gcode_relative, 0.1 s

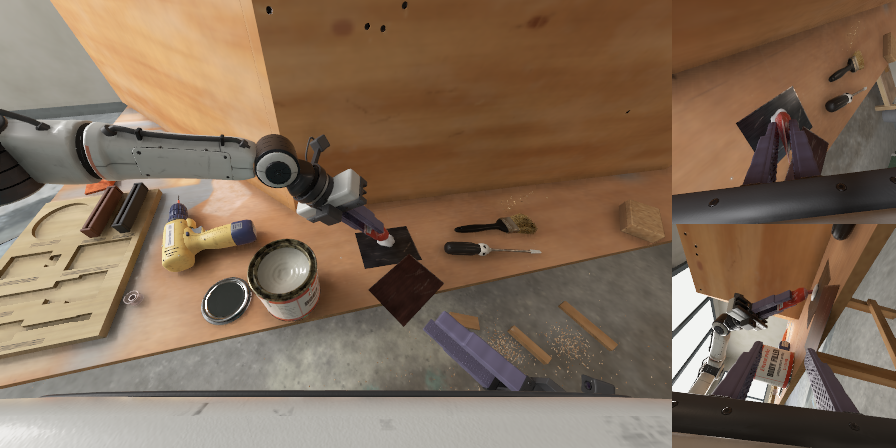R 245 -174 961, 73 69 3, 10 -6 -99, 61. L 446 -83 971, 9 -66 -75, -19 -75 64, 16. Base. Head 0 52. Camera 145 0 1364, 62 0 -78, 0 -100 0

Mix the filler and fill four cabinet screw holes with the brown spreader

T1 G91 G1 X1.5 Y0.2 Z-13.4 A0.9 B1.4 C-1.2 S60.5
T2 G91 G1 X0.0 Y0.0 Z0.0 A0.0 B0.0 C0.0 S15.1
